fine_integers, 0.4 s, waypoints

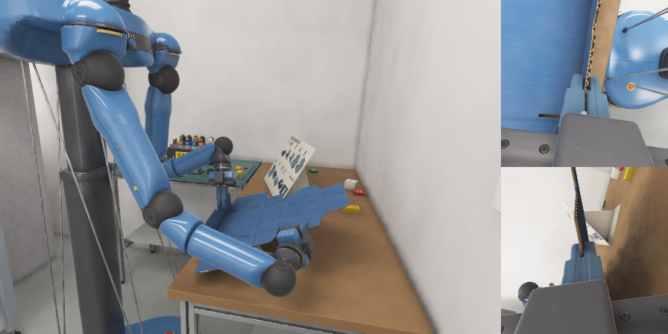R 601 -163 137, 29 95 8, 40 -5 -91, 2. L 329 85 90, 6 -44 -90, -99 10 -11, 7. Base. Camera 512 -944 507, -8 96 -25, 100 9 3
60148,-16290,13660,-15127,-832,-5725,210,32863,8526,8968,18750,-21281,5491,656,0,0,0

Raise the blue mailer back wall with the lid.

58742,-16016,15735,-14723,-2020,-6841,39,32959,8374,8533,18722,-21232,5195,20,1,-20,-1
